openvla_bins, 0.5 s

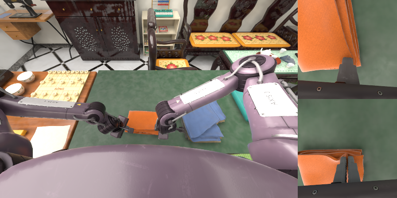R 77 189 611, 1 38 93, -8 92 -38, 3. L -138 182 625, 20 34 92, -36 90 -26, 0. Base. Head 2 58. Camera 1411, 0 -53 -85

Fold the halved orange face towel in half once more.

128 119 134 128 128 128 8 128 118 134 128 128 128 0 119 128 128 128 128
